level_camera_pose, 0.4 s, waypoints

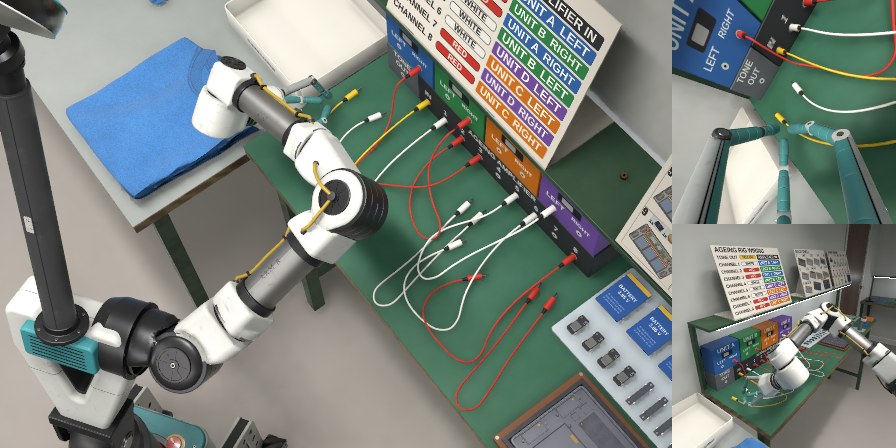R -176 1775 1193, 59 65 48, -50 76 -41, 14, tips 0 -14 200, 11 6 200, -12 6 200. Base. Camera 1829, -8 89 46, 100 9 0
R456944548559565548450576459014t500500500i500500500m500500500 B500500500

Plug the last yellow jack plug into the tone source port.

R455945548559565548450576459014t500500499
